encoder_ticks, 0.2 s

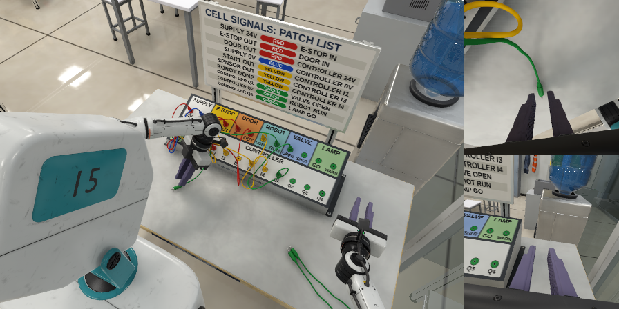R joints 105 85 -122 116 6 -31 -92, 593 -411 174, 94 0 -34, 0 -100 0, 23. L joints 91 11 -110 56 106 -105 -172, 478 178 48, -42 29 -86, -57 -82 0, 23. Torso joints 341. Base. Camera 15 -272 981, 55 29 -79, 47 -88 0
3247,3011,655,3372,2116,1697,997,23,3088,2179,798,2684,3259,856,89,23,341,0,0,2048

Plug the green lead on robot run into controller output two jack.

3247,3011,655,3373,2116,1697,996,23,3081,2191,796,2700,3253,867,94,23,341,0,0,2048
